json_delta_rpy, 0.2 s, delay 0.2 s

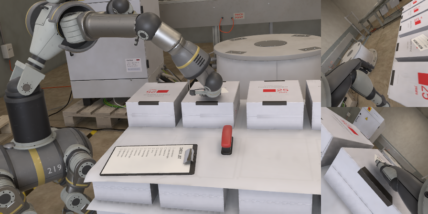R 647 -472 681, 15 19 -97, 59 77 24, 25, tips 46 87 62, 23 120 82, 3 129 85, -15 122 82, -33 101 74. L 590 -94 928, 0 0 -100, -100 0 0, 81, tips 13 10 103, 18 -89 104, 3 -89 105, -11 -90 102, -24 -88 86. Camera -294 -1655 1222, 48 81 -33, 84 -54 -9

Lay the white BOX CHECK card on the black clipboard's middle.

{"right": {"position": {"x": -2.4, "y": -2.5, "z": 0.1}, "grip": 0.26}}
